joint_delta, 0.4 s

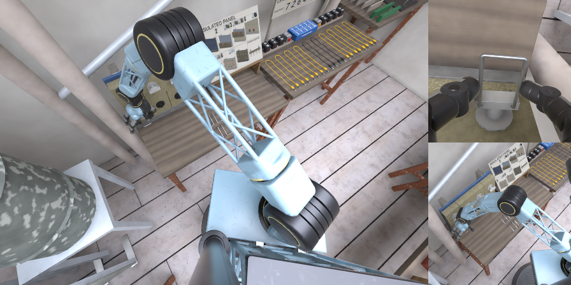R joints -51 58 10 85 -16 28 -65, 487 684 144, 9 15 -98, -70 71 5, 44, tips 0 -35 176, 30 94 176, 0 33 178, -30 94 176. Torso joints 637. Base. Camera 0 213 1015, 41 6 -91, 14 -99 0

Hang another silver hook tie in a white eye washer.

R503502504497501503497503t500498500i500500500m500501500 B500500500
